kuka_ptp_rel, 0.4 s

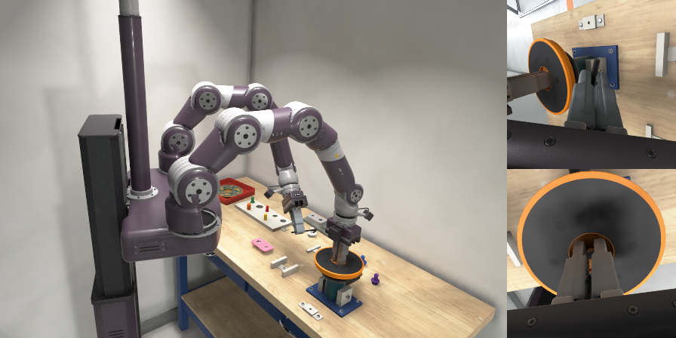R joints -6 43 31 74 0 33 167, 506 -142 148, 0 0 -100, 34 -94 0, 9. L joints -5 35 43 84 78 46 -65, 432 1 174, 0 -71 -71, 0 71 -71, 5. Torso joints 828. Base. Camera -33 -990 787, 27 90 -35, 96 -27 4

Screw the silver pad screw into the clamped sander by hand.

R: PTP_REL {A1 0.01, A2 -0.02, A3 0.01, A4 0.14, A5 -0.05, A6 -0.26, A7 -43.84}
R: GRIP(23.8)
L: GRIP(0.0)
